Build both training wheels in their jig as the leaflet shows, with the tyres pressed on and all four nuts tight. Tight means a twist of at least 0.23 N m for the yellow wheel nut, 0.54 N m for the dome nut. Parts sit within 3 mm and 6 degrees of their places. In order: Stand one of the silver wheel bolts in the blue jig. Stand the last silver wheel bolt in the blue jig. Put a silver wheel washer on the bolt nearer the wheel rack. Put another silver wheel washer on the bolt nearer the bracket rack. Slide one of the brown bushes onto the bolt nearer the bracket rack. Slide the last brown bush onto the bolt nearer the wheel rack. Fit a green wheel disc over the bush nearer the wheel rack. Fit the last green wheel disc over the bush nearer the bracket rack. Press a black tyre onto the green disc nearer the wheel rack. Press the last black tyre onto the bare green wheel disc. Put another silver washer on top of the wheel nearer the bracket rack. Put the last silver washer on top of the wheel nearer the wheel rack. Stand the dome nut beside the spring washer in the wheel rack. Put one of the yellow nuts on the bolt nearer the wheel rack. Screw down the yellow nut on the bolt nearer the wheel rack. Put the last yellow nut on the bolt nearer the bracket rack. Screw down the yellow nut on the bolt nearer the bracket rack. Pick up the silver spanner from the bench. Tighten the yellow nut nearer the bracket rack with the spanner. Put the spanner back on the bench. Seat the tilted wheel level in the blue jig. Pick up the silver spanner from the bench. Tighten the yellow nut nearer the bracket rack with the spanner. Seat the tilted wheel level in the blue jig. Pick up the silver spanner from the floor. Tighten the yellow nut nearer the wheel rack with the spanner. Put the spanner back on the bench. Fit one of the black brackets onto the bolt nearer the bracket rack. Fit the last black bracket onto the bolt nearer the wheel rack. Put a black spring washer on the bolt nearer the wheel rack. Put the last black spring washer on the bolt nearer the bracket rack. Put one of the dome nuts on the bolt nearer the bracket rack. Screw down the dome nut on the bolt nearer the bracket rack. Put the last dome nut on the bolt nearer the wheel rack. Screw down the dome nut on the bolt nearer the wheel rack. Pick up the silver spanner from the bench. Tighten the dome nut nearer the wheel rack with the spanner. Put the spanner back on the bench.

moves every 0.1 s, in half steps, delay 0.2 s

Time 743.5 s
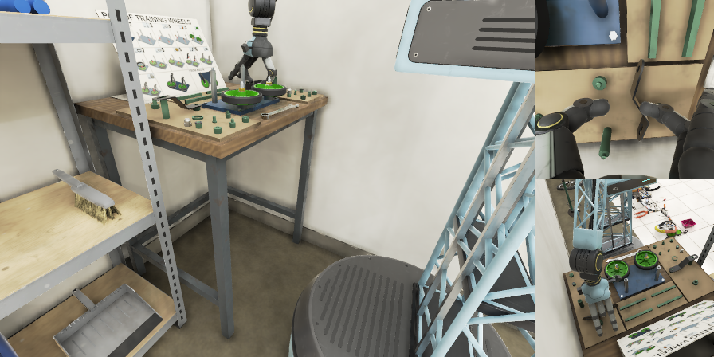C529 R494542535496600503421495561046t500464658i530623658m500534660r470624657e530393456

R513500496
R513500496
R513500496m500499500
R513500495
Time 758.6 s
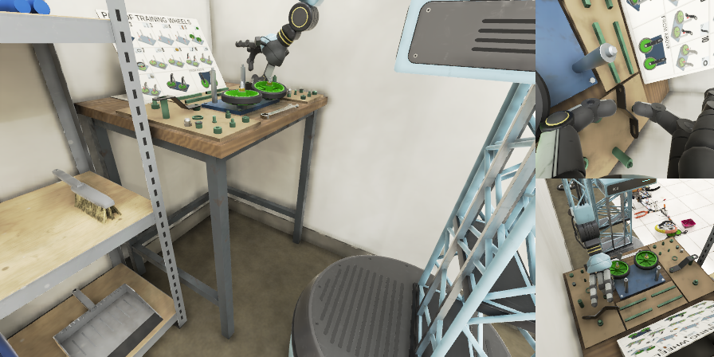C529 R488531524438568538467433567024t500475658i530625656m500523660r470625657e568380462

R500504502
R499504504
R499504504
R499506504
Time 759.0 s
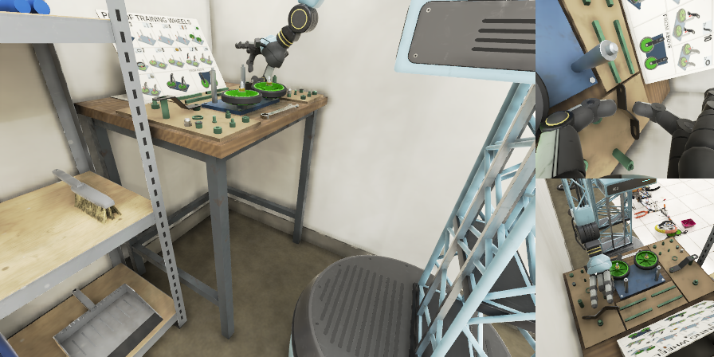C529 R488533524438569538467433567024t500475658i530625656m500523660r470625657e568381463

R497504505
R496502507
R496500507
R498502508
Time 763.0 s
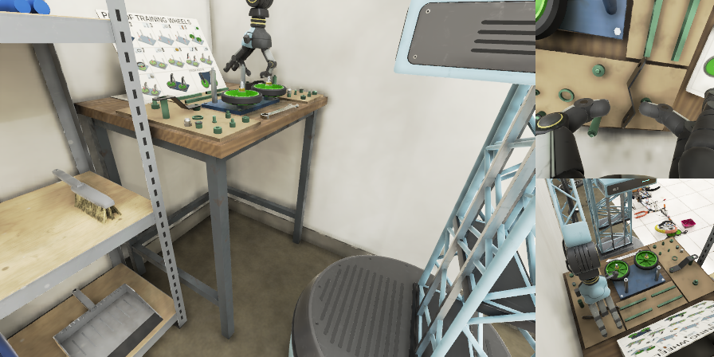C529 R492535539496600503412495547044t500465658i530625656m500533660r470625657e566399475

R498498498
hold
R498498498
hold
hold
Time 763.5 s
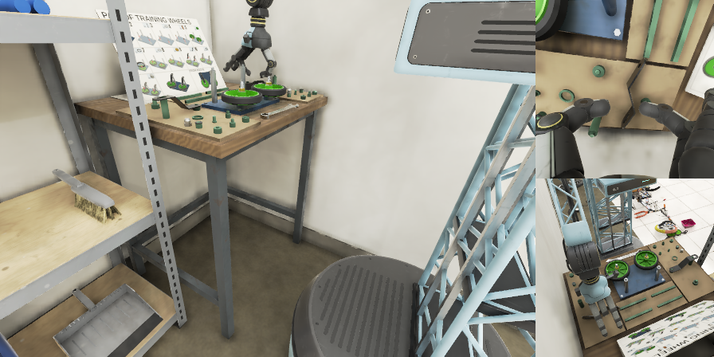C529 R491535538496600503412495547044t500465658i530625656m500533660r470625657e566399475

hold
Re479492492
Re465484483
Re457480479
Re459482480
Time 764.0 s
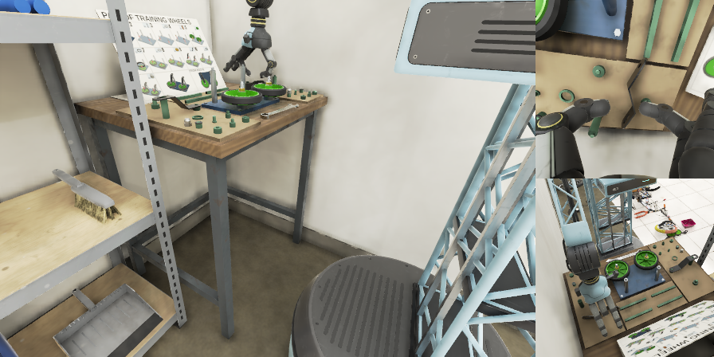C529 R491535538495600503412495547044t500465658i530625656m500533660r470625657e563397473

R502500500e459484480
Re459488480
Re463488480
R500498500
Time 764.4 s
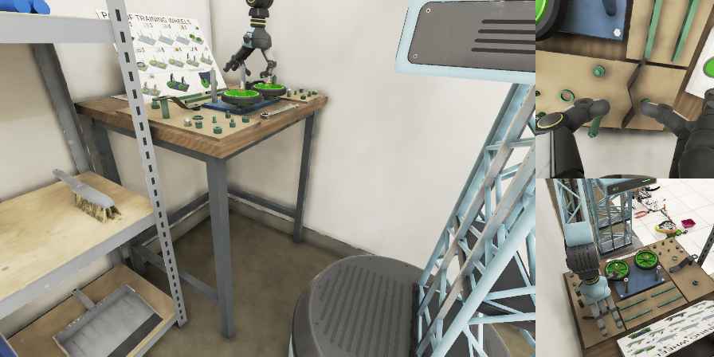C529 R491535538495600503412495547044t500465658i530625656m500533660r470625657e555394469

hold
hold
R500510500
R500518500
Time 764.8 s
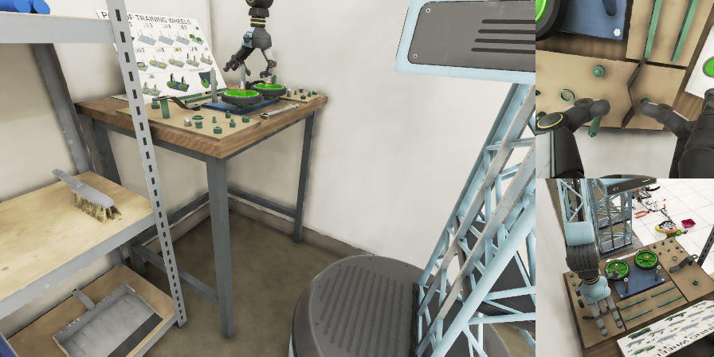C529 R491535538495600503412494547044t500465658i530625656m500533660r470625657e553393467

R502524500
R502522500
R502520500500500500500
R502520500
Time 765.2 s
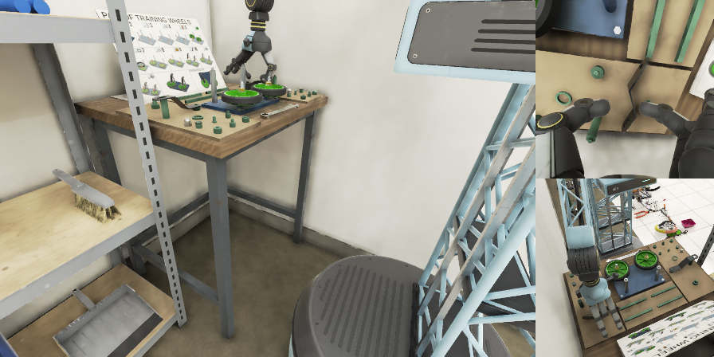C529 R492539538496600503412495547044t500465658i530625656m500533660r470625657e552395468

R502522500
R502522500
R504514499
R507504497
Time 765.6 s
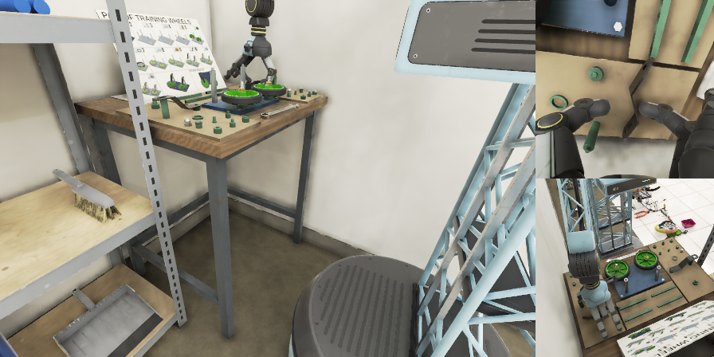C529 R492543539496600503412495547044t500465658i530625656m500533660r470625657e551398470

R509496496
R507494495
R507494495
R509494494
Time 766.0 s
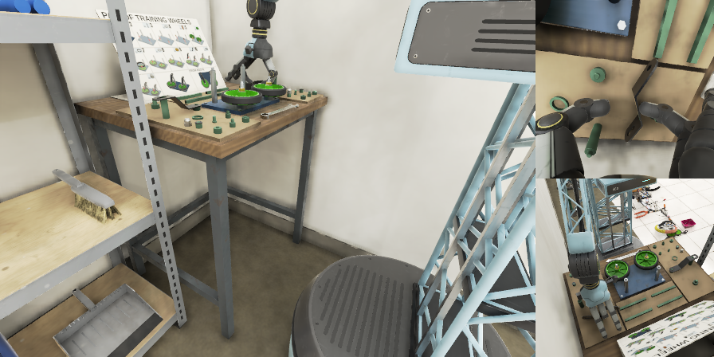C529 R493544538496600503412495547044t500465658i530625656m500533660r470625657e552397470

R509496494
R509496496
hold
R504498501
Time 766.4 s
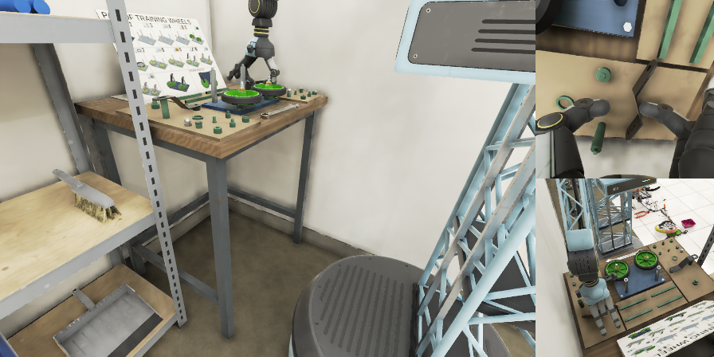C529 R495543537496600503412495547044t500465658i530625656m500533660r470625657e553396469

R500500498
R502500500
hold
hold
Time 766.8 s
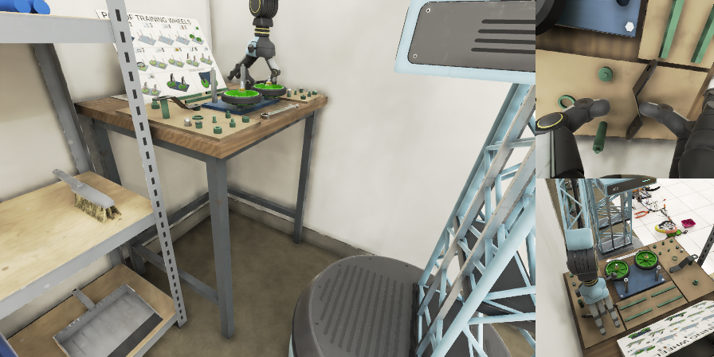C529 R495543537496600503412495547044t500465658i530625656m500533660r470625657e553395469

R498500498
hold
hold
R493500505500488500500t500503500m500497500
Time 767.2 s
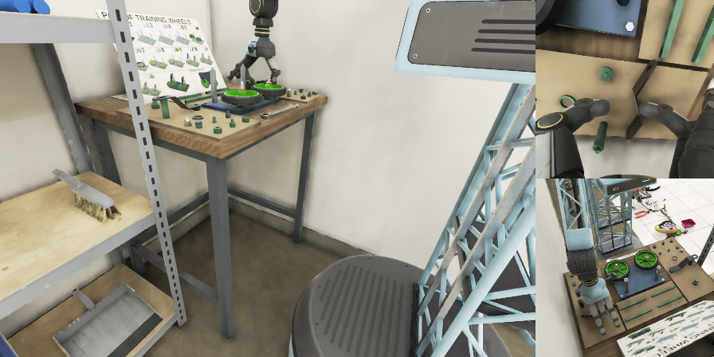C529 R495543537496600503412495547044t500465658i530625656m500533660r470625657e553395469

R486502509500478500500t500504500i500498501r500499501
R481504513500472500500t500505499i500493506m500495498r500496504
R481506513500472500500t500504500i500501500m500498500r500500499
R482504511500470500500t500504501i500502499m500496501r500501499
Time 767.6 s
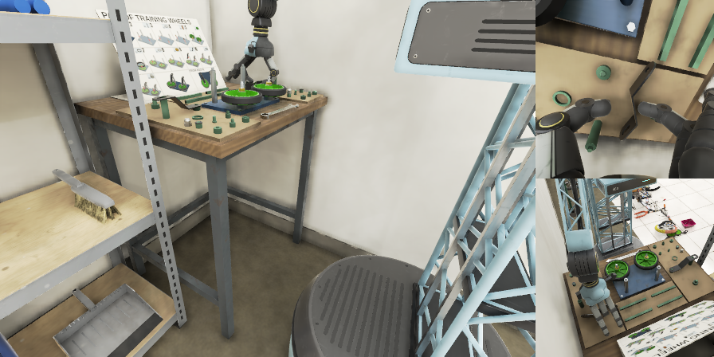C529 R493543538495600502407495535038t500468657i530623658m500530660r470624658e554398470

R482504511500472500500t500503501m500496501
R489506506500484500500t500503500m500496500
R495506503500494500500t500503500m500495500
R498502500t500503500m500496500
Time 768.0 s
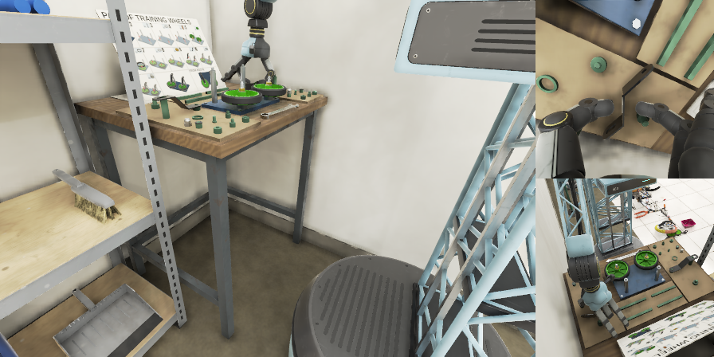C529 R490544540495600501402495518030t500472658i530625657m500526660r470625657e554402473

Rt500503500
Rt500500499m500498499
Rt500502498i500497503m500495498r500496503
Rt500501500i500499500m500499500r500499500
R500500500t500501500m500498500r500499500
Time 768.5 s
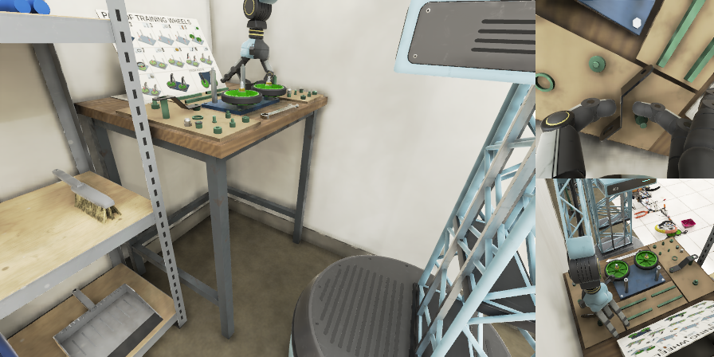C529 R489544540495600501402495518024t500475658i530625657m500522660r470625657e554402473

Rt500501501i500502498m500502501r500503498
R502500502
hold
hold
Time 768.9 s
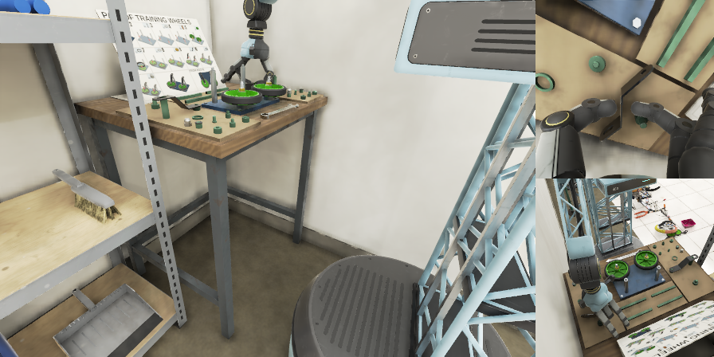C529 R490544540495600501402495518021t500476658i530624657m500520659r470625657e554402473

hold
R500500500t500502500m500499500
Rt500505500m500496500
Rt500505500
Rt500504500m500496500
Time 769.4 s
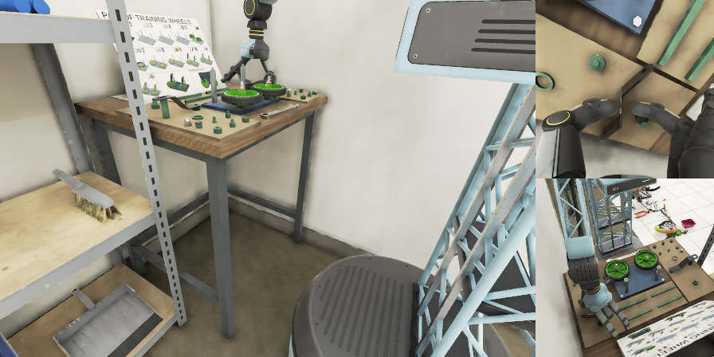C529 R490545541495600501402495518019t500478658i530625657m500520660r470625657e554402473

Rt500504500m500496500
Rm500496500
Rt500504500m500496501
Rt500504500m500496501
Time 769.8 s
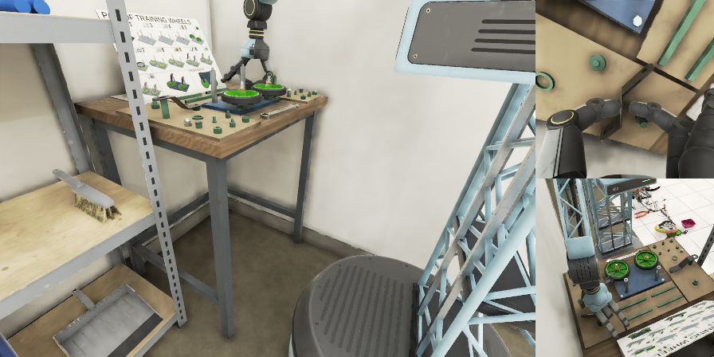C529 R490545541495600501402495518010t500482658i530625657m500515660r470625657e554402473

Rt500499499m500495500
Rm500495500
Rt500500499m500499499
Rt500503499i500497502m500498498r500499501
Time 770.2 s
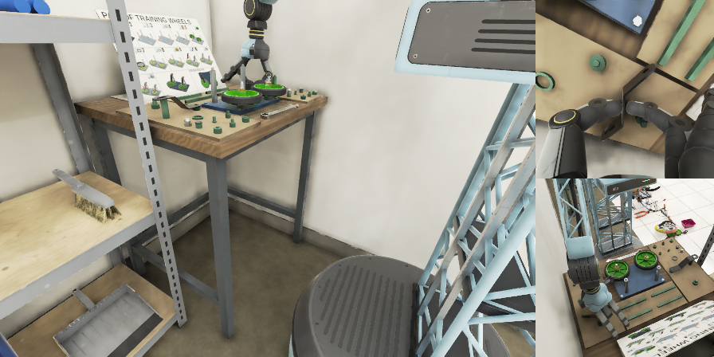C529 R490545541495600501402495518004t500483658i530625657m500510660r470625657e554402473

Rt500505499i500493506m500496497r500494505
Rt500502500i500501500m500497500r500500499
Rm500500501
Rt500501499i500501500m500498499r500501499
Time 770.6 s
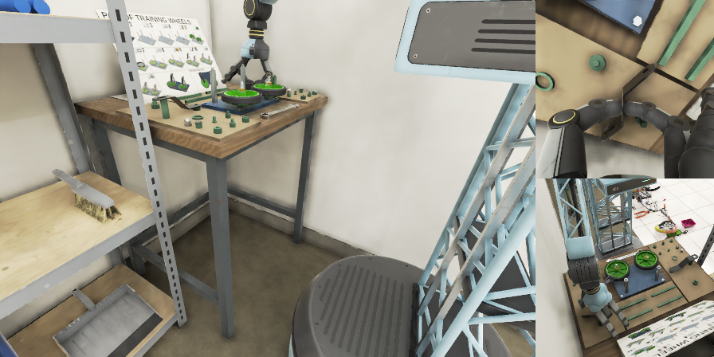C529 R490545541495600501402495518000t500485657i530621660m500508659r470621661e554402473

Rt500503498i500492506m500496497r500495505
Ri500493506r500492506
R498500500503500507500t500503499i500492506m500495498r500492506
R498498498511500518500i500492506r500492506
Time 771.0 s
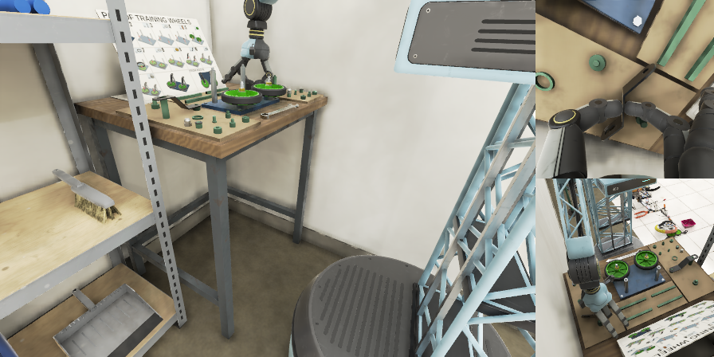C529 R490545541495600501402495518000t500486657i530618663m500508659r470619662e554402473

R498496498515500527500i500492506r500492505
R501496496516500530500i500492505r500492505
R501498496516500532500t500503499i500492505r500492505
R505496497516500532500i500492505m500495497r500492505
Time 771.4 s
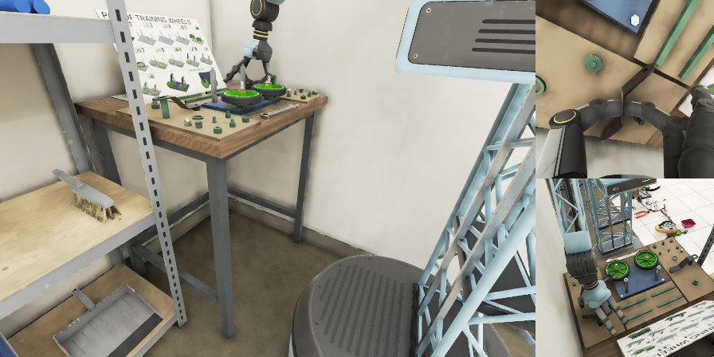C529 R489544540480598510404479517000t500486657i530609669m500508659r470609669e562398473

R507496495516500532500i500492505r500492505
R509498496516500532500i500494503r500491504
R507500495513500527500
R507500497507500516500r500495502
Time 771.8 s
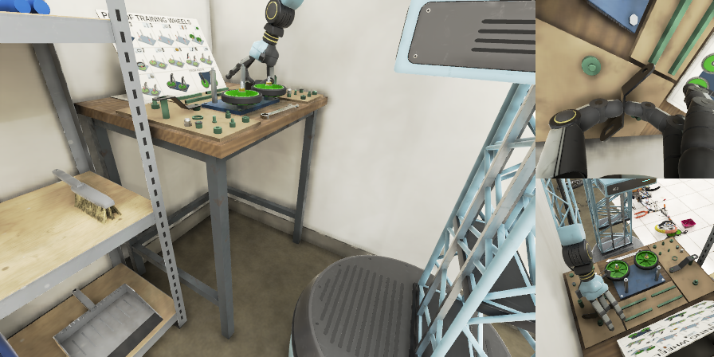C529 R489543540460589520411457513000t500486658i530600674m500508660r470600674e576396475

R502500500i500497501
hold
Ri500496501
hold
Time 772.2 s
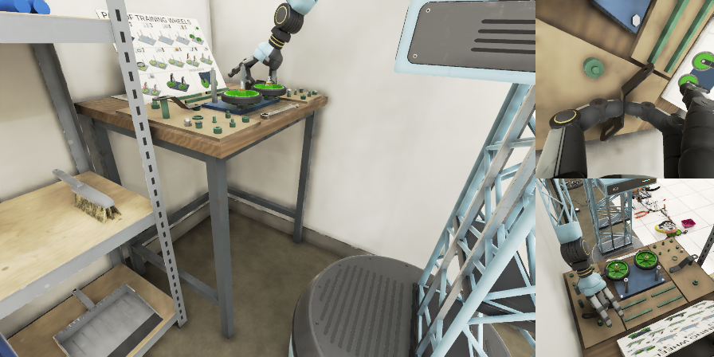C529 R490543540454586523414451512000t500486658i530597675m500508659r470595676e582398476

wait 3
R498498498
R496498497
hold
hold
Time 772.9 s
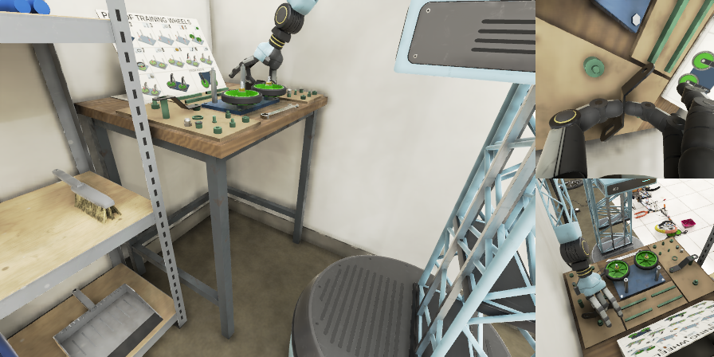C529 R490543540454586523414451512000t500486658i530594676m500508659r470595676e582398476

hold
R507500497500500498500m500496498
R513502496499500496500t500501499m500499499
R511502496497500495500t500499500m500501500
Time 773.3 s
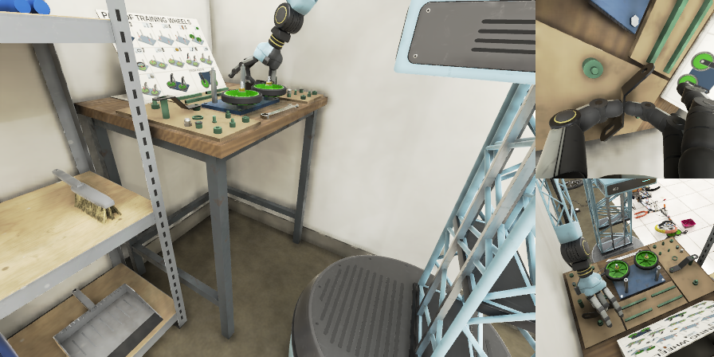C529 R490543540455586523414451512000t500486658i530594676m500508659r470595676e582397476

R509502498497500495500m500500499
R506502499497500493500m500500499
R506502499495500493500m500499500
R506500499496500491500t500498500i500502499m500502500r500502499
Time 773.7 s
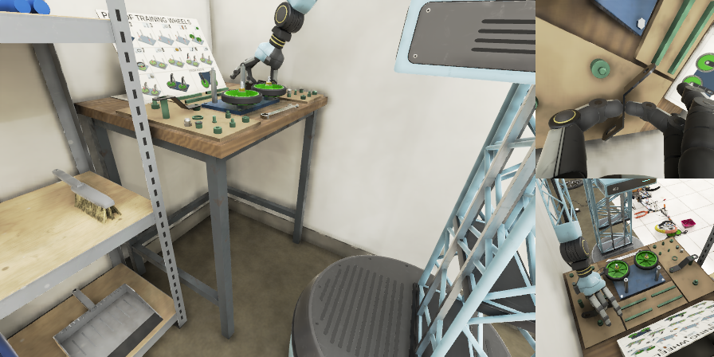C529 R492544539458588521412454512001t500485658i530594676m500509659r470595676e580396475

R509500498496500491500
R505498497496500491500t500493500i500505498m500507500r500505498
R506500499494502491500t500498500i500512494m500504500r500511494
R506500499494500491500t500496500i500515492m500506501r500516491
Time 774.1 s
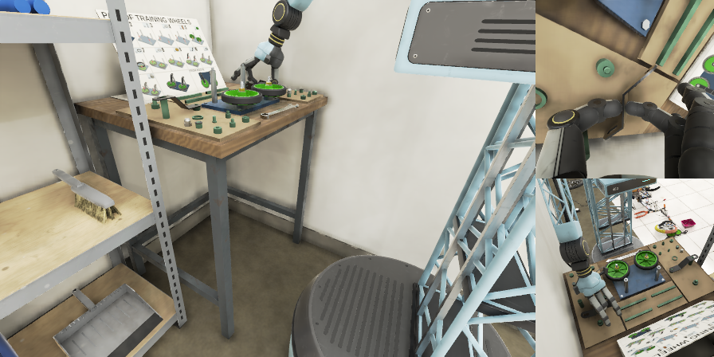C529 R493544539463591519409460514006t500483658i530596675m500512659r470597675e577395474

R505498495494500489500t500499500i500516491m500502500r500516490
R507498495494500489500t500495500i500514491m500505500r500514491
R507498497494500489500t500498500i500512491m500502500r500512492
R507500497494500489500t500495500i500510492m500505500r500509493
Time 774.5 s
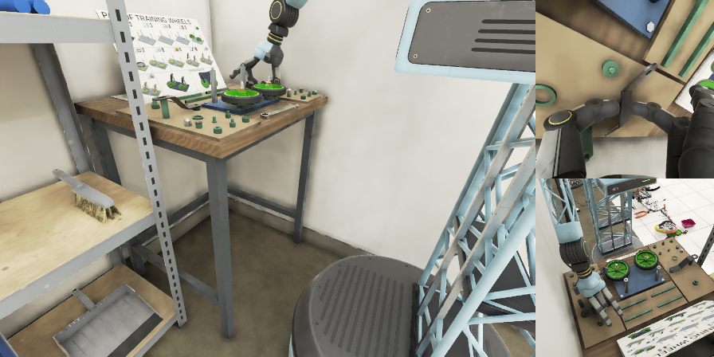C529 R495544538469594515407467516014t500479658i530614666m500517660r470615665e573394473

R505498497496500491500t500498500m500502500r500505495
R505496497496500491500t500495500m500505500r500503497
R508496500496500491500t500498500i500502498m500501500r500505496
R506498499496500491500t500495500m500504500r500505496
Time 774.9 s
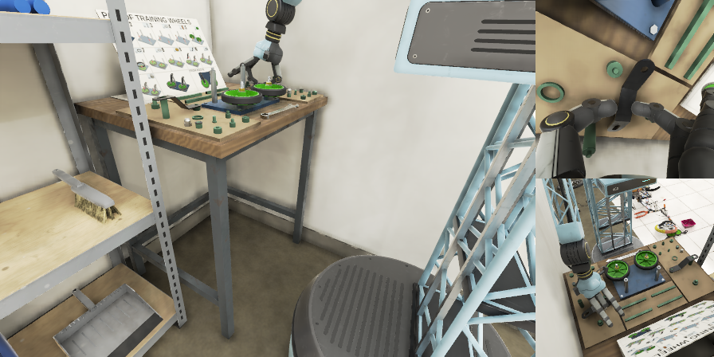C529 R496544537476596512405474516022t500476657i530623658m500521660r470620661e570394472

R507498497496500491500t500498500m500501500r500504496
R507498497494500491500t500495500m500505500r500501499
R507496497496500491500t500499500m500502500r500501499
R507496497496500491500t500496501m500505500r500503497
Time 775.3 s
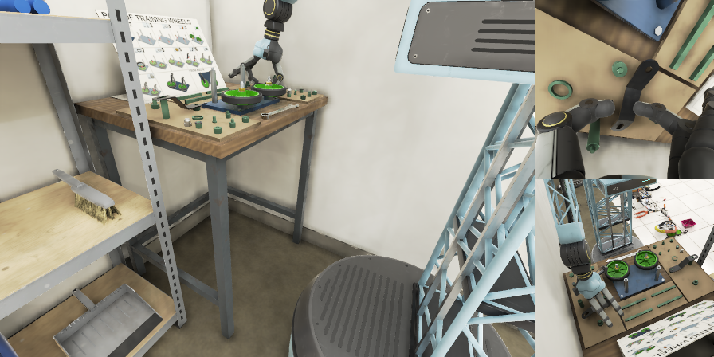C529 R498543537482598508403480517028t500472657i530625657m500524660r470623659e567394472

R507494497496500491500t500498501m500501500r500503497
R504496499494500491500t500495500m500504500
R504496499496500491500t500494500m500506500r500503497
R503486496497500493500t500495500
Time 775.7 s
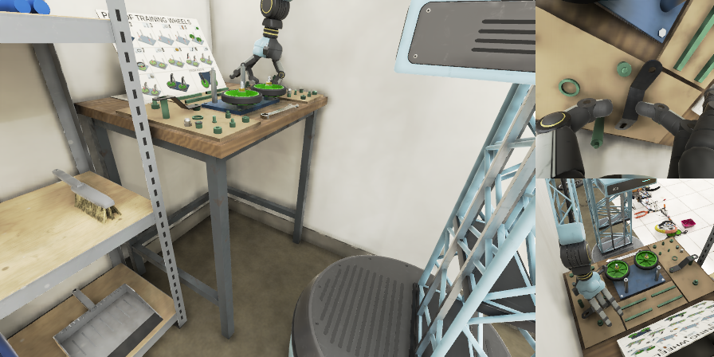C529 R499542537488599505402487518035t500469658i530625657m500527660r470622659e564394471

R502476498t500498500
R502482500
hold
R500500500
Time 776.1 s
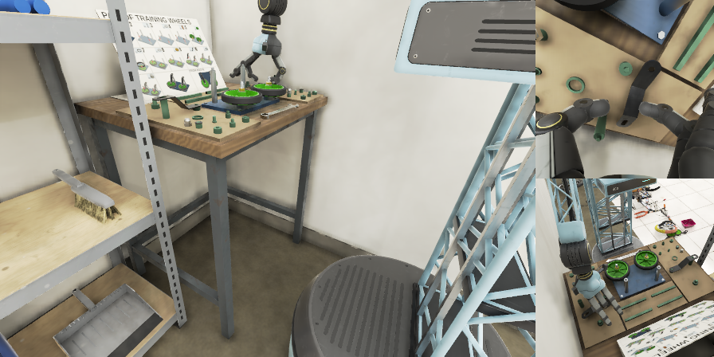C529 R500539536490599504402490518045t500465657i530625657m500533660r470622659e563392470

hold
hold
hold
hold
hold
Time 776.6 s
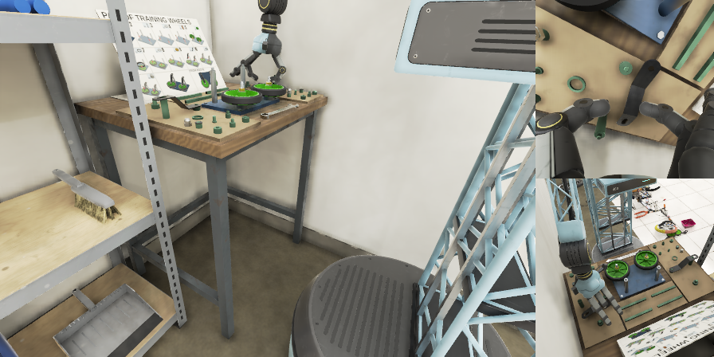C529 R500539536491599504402490518045t500465657i530625657m500533660r470622659e563392470

hold
R502500500
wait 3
R495476495
R490454490
R488440487
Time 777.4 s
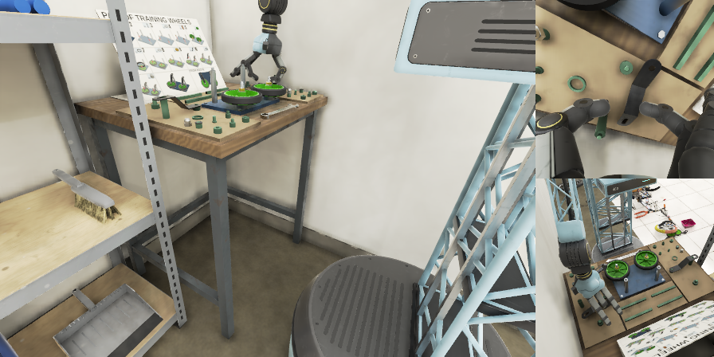C529 R500538536491599504402490518045t500465657i530625657m500533660r470622659e563391469

R489444485500502500500
R489454485498516500500
R489464482498530498500
R487472481498538498500
